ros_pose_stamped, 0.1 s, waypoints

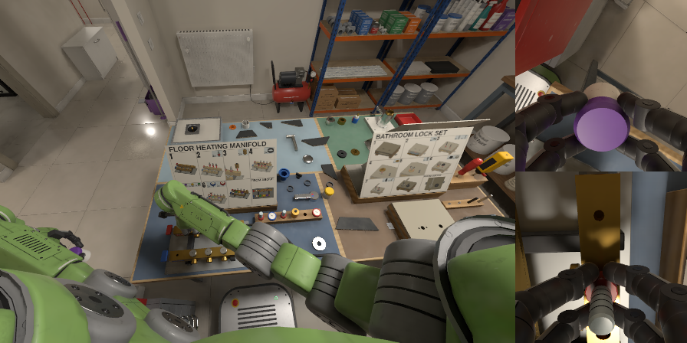R 396 218 93, 0 1 -100, 100 -2 0, 2, tips 18 -9 147, 18 9 148, -18 9 147, -18 -9 147. L 300 558 201, 0 0 -100, 86 51 0, 22, tips 18 19 146, 18 -18 145, -18 -17 145, -18 18 145. Base. Head -6 54. Camera 105 -3 844, 58 -6 -81, -10 -99 0
right_pose: {position: {x: 0.3958, y: 0.2181, z: 0.0928}, orientation: {x: -0.714, y: -0.700, z: -0.002, w: 0.002}}
right_gripper: {position: 0.0022}
right_thumb: {thumb_x: 0.0183, thumb_y: -0.0088, thumb_z: 0.1472}
right_index: {index_x: 0.0184, index_y: 0.0094, index_z: 0.1476}
right_middle: {middle_x: -0.0184, middle_y: 0.0085, middle_z: 0.1471}
right_ring: {ring_x: -0.0184, ring_y: -0.0086, ring_z: 0.1469}
left_pose: {position: {x: 0.3003, y: 0.5580, z: 0.2005}, orientation: {x: -0.493, y: -0.870, z: 0.002, w: 0.001}}
left_gripper: {position: 0.0217}
left_thumb: {thumb_x: 0.0183, thumb_y: 0.0194, thumb_z: 0.1456}
left_index: {index_x: 0.0184, index_y: -0.0183, index_z: 0.1452}
left_middle: {middle_x: -0.0184, middle_y: -0.0171, middle_z: 0.1450}
left_ring: {ring_x: -0.0184, ring_y: 0.0180, ring_z: 0.1453}
base: {forward: 0.0000, left: 0.0000, turn_left: 0.000}
head: {pan: -0.100, tilt: 0.950}

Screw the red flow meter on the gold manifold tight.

right_pose: {position: {x: 0.3962, y: 0.2172, z: 0.0928}, orientation: {x: -0.922, y: -0.388, z: -0.001, w: 0.001}}
right_gripper: {position: 0.0000}
right_thumb: {thumb_x: 0.0184, thumb_y: 0.0221, thumb_z: 0.1257}
right_index: {index_x: 0.0184, index_y: -0.0334, index_z: 0.1141}
right_middle: {middle_x: -0.0184, middle_y: -0.0334, middle_z: 0.1138}
right_ring: {ring_x: -0.0184, ring_y: 0.0329, ring_z: 0.1145}
left_pose: {position: {x: 0.3003, y: 0.5579, z: 0.2008}, orientation: {x: -0.491, y: -0.871, z: 0.004, w: -0.003}}
left_gripper: {position: 0.0060}
left_thumb: {thumb_x: 0.0172, thumb_y: 0.0041, thumb_z: 0.1394}
left_index: {index_x: 0.0254, index_y: 0.0067, index_z: 0.1342}
left_middle: {middle_x: -0.0124, middle_y: 0.0059, middle_z: 0.1341}
left_ring: {ring_x: -0.0114, ring_y: -0.0071, ring_z: 0.1333}
base: {forward: 0.0001, left: 0.0002, turn_left: 0.000}
head: {pan: -0.091, tilt: 0.946}
